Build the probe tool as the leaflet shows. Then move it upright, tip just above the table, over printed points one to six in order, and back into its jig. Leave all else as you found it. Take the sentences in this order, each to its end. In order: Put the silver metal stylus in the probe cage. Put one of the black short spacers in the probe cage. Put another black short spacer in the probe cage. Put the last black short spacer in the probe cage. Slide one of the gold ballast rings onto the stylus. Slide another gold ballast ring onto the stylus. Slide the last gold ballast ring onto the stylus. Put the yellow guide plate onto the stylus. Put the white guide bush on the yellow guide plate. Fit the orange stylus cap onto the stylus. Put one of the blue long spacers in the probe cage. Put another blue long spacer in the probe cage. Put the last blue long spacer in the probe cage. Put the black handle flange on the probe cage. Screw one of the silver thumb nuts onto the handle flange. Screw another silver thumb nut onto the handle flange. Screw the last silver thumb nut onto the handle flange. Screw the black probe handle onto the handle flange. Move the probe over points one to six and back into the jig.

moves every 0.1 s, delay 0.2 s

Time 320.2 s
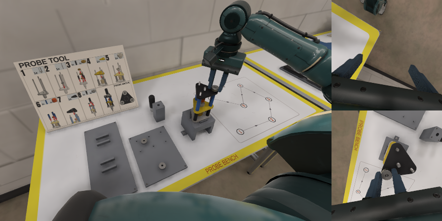C546 R541579356501600500419501558024e601546317 L392597244501600500428500431110e379535171 E474546

R500499500500550500500
R500499500500544500500
R500499500500533500500
R501499500500521500500
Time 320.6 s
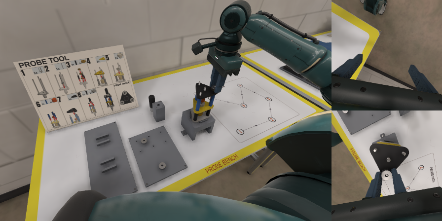C546 R541579357501600500481501598024e601547317 L392597244501600500428500431110e379535171 E474546

R501499500500510500500
hold
hold
hold
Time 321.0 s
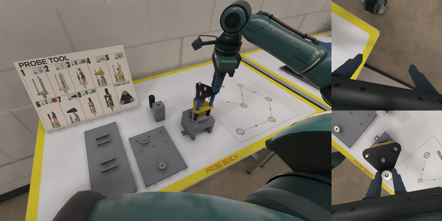C546 R541579357500600499508501600024e601547317 L392597244501600500428500431110e379535171 E474546

hold
R500499500500500500515
R500499500500500500506
hold
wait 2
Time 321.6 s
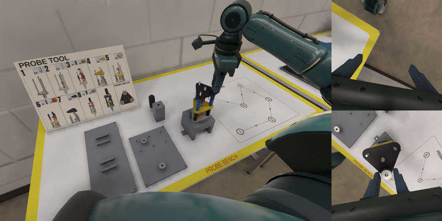C546 R541579357500600499508501600030e601547317 L392597244501600500428500431110e379535171 E474546

R500501499
R500501500500497500500
R500501500500490500500
R500501500500479500500e501497500
R500500500500467500500
R500500500500458500500
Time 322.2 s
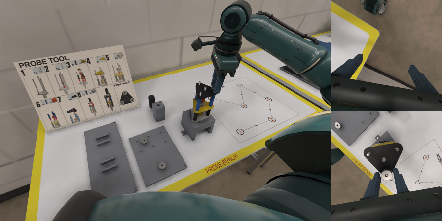C546 R541579357500600499497501600030e601547317 L392597244501600500428500431110e379535171 E474546

R499500500500451500500
R499500500500447500500
R500500500500446500500
R500500500500446500500
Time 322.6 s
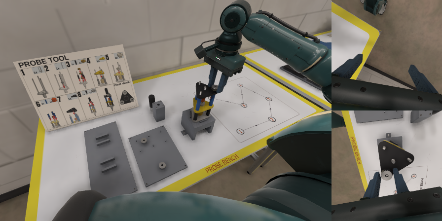C546 R541579356501600500437501578030e601546317 L392596244501600500428500431110e379535171 E474546

R500500500500446500500
R500500500500446500500
R500500500500446500500
R501500500500446500500e502496499
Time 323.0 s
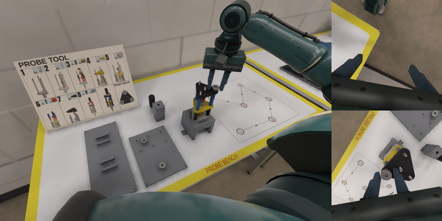C546 R541579356501600500402501519030e601546317 L392596244501600500428500431110e379535171 E474546

R501500500500446500500
R500500500500446500500
R499500500500446500500
R499500500500446500500
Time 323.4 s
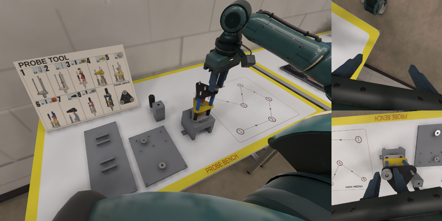C546 R542579356500600501424500434030e601545316 L392596244501600500428500431110e379535171 E474546

R500500500500446500500
R500500500500446500500
R500500500500446500500
R500500500500446500500
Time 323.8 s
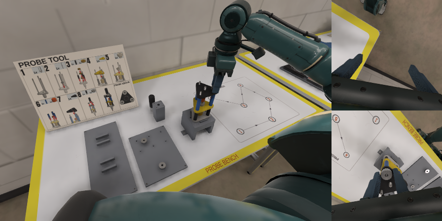C546 R542579357499600500485500401030e601546317 L392596244501600500428500431110e379535171 E474546

R500499500500446500500
R500499500500446500500
R500500500500446500500e502496499
R500500500500446500500
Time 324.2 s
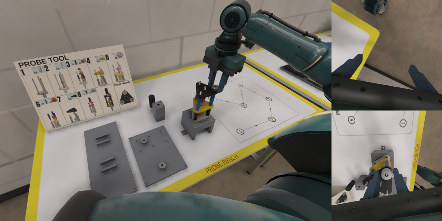C546 R542579357499600500568500427030e601546317 L392596244501600500428500431110e379535171 E474546

R500499500500446500500
R500500500500448501500
R500500500500453501500
R500500500500462500500
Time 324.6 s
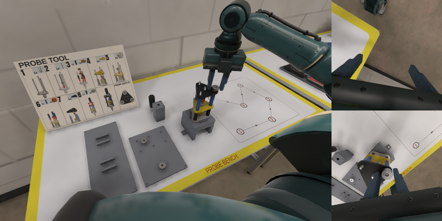C546 R541579357500600499600500498030e601545317 L392596244501600500428500431110e379535171 E474546

R500501500500473500500
R500501500500485500500
R500500500500494500500
hold
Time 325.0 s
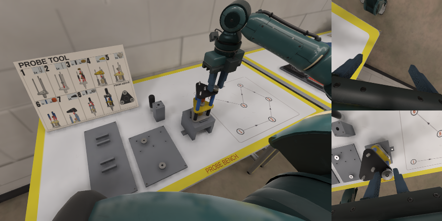C546 R541579357500600499589501546030e601545317 L392596244501600500428500431110e379535171 E474546

hold
R500500500500500500470
hold
hold
hold
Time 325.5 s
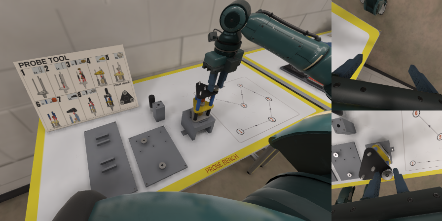C546 R541579357500600499587501549030e601545317 L392596244501600500428500431110e379535171 E474546

hold
hold
R500500500500509500500
R499500500500519500500
R499500500500530500500
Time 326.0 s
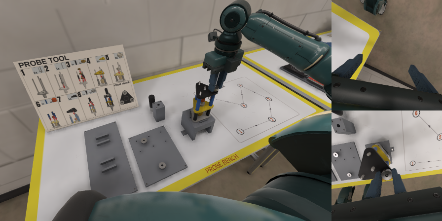C546 R541579357500600499588501548024e601545317 L392596244501600500428500431110e379535171 E474546

R500500500500540500500
R500500500500548500500
R500500500500552500500
R500500500500554500500
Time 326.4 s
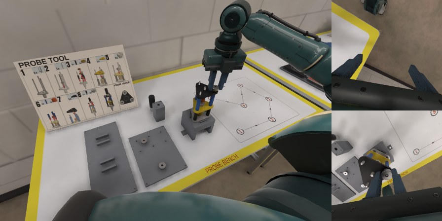C546 R542579357499600499600501500024e601545317 L392596244501600500428500431110e379535171 E474546

R500500500500555500500e501498500
R500500500500556500500
R500500500500556500500
R500500500500555500500
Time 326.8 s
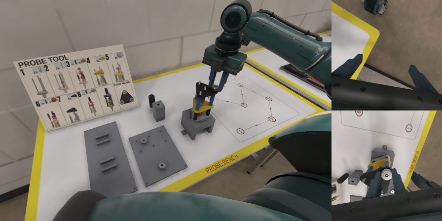C546 R542578357499600500576501435024e601545316 L392596244501600500428500431110e379535171 E474546

R500500500499555500500
R499500500499555500500
R499500500500554500500
R500500500500549500500
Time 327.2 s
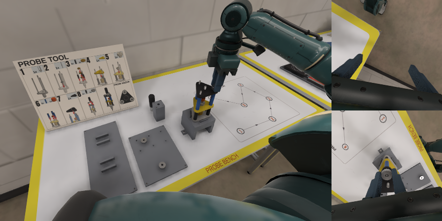C546 R542578357499600500494500400024e601545316 L392595244501600500428500431110e379535171 E474546

R500500500500542500500
R500500501500533500500e500497500
R500500501500526500500
R500500500500523500500
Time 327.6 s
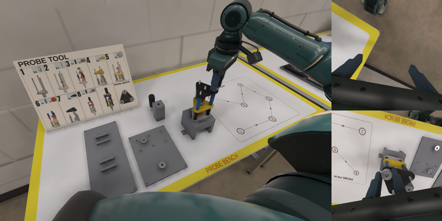C546 R542578356500600501433501426024e601546317 L392596244501600500428500431110e379535171 E474546

R500500500500523500500
R500500500500523500500
R500499500500522500500
R500499500500522500500
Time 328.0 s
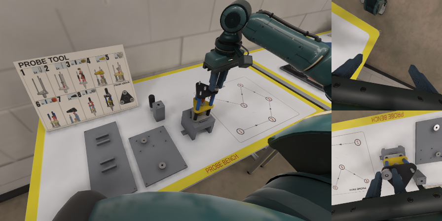C546 R542579356500600501411500454024e601545316 L392596244501600500428500431110e379535171 E474546

R500499500500523500500
R500499500500523500500
R500500500500523500500
R500500500500522500500
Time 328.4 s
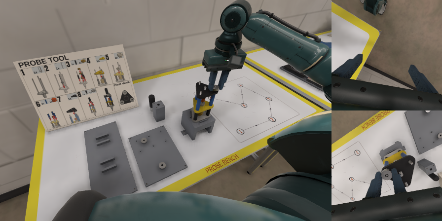C546 R542579356500600500401500486024e601546316 L392596244501600500428500431110e379535171 E474546

R500500500500522500500
R500500500500523500500
R500500500500523500500
R500500500500522500500
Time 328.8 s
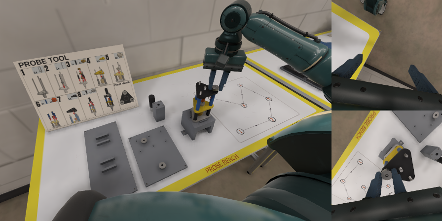C546 R542579356500600500402500520024e601546317 L392596244501600500428500431110e379535171 E474546

R500500500500522500500
R500500500500523500500
R500500500500523500500
R500500500500523500500
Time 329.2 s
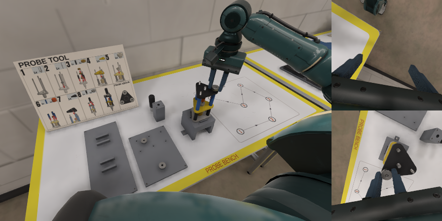C546 R541579356501600500414500551024e601546317 L392596244501600500428500431110e379535171 E474546

R499500500500522500500
R499500500500522500500e501497500
R500500500500523500500
R500500500500523500500
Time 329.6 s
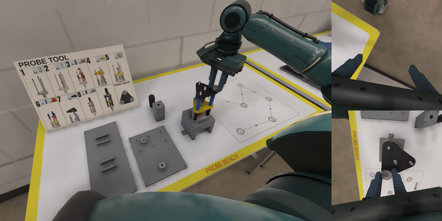C546 R541579356501600500436501577024e601547317 L392596244501600500428500431110e379535171 E474546

R500499500500523500500
R500499500500522500500
R500499500500522500500
R500499500500523500500
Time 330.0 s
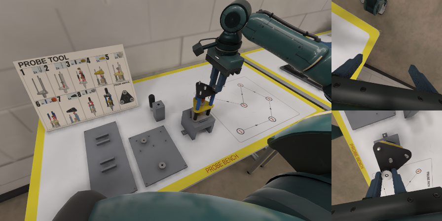C546 R541579356501600500466500594024e601546317 L392596244501600500428500431110e379535171 E474546

R500499500500522500500
R500499500500513500500
hold
R500499500500501500500
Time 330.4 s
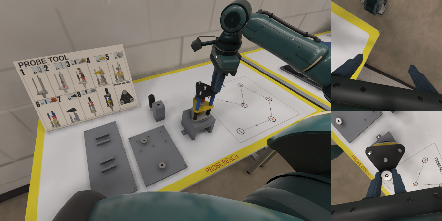C546 R541579357500600500497500600024e601546317 L392596244501600500428500431110e379535171 E474546

hold
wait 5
R501498500
hold
hold
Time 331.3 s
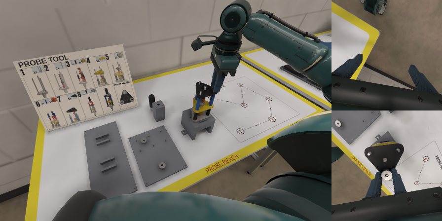C546 R541579357500600500498500600024e601546317 L392596244501600500428500431110e379535171 E474546

R500498500
R500498500500500500515
R500498500500500500506
hold
R500501500
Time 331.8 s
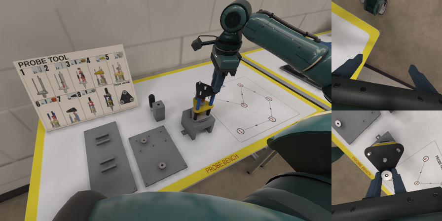C546 R541578357500600500498500600028e601546317 L392596244501600500428500431110e379535171 E474546

hold
hold
R500501500500497500500
R500501500500491500500
R500500500500481500500
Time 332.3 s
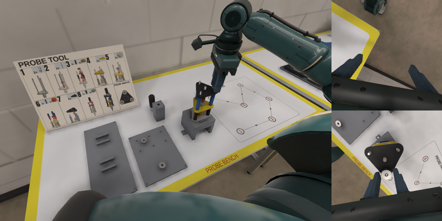C546 R541578357500600499498501600030e601546317 L392596244501600500428500431110e379535171 E474546

R500500500500470500500
R500500500500460500500
R500500500500454500500
R500500500500452500500
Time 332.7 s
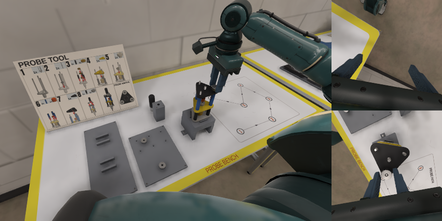C546 R541578357500600500471501596030e601546317 L392596244501600500428500431110e379535171 E474546

R500500500500451500500
R500500500500450500500
R499500500500450500500
R499500500500450500500e501496500
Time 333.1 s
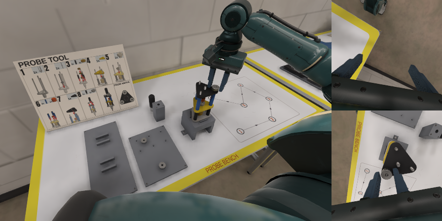C546 R541578356501600500411500546030e601546317 L392596244501600500428500431110e379535171 E474546

R500500500500450500500
R500500500500451500500
R500500500500451500500
R500500500500450500500
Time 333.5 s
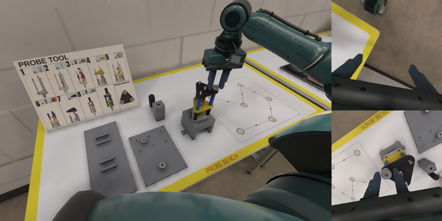C546 R542578356500600501403500474030e601545317 L392596244501600500428500431110e379535171 E474546

R500500500500450500500
R500500500500450500500
R500500500500451500500
R500500500500453500500
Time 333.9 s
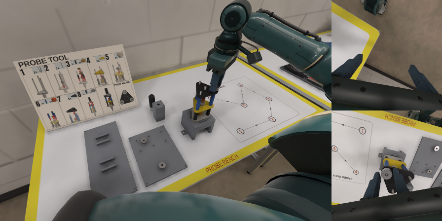C546 R542578357500600501438500421030e601545317 L392596244501600500428500431110e379535171 E474546

R500500499500456500500
R500500499500465500500
R500500500500476500500
R500500500500486500500
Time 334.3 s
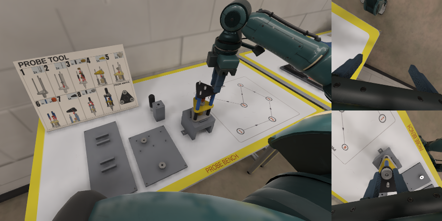C546 R542578357499600500510500401030e601545317 L392596244501600500428500431110e379535171 E474546

hold
hold
R500500500500500500500
R500500500500500500470
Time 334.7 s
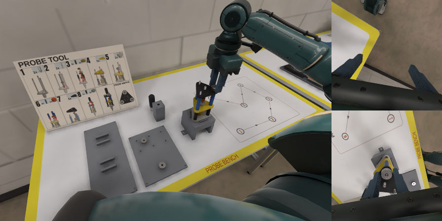C546 R542578357499600500527500404030e601546317 L392596244501600500428500431110e379535171 E474546

hold
hold
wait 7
R500500500500508500500
R500500500500517500500
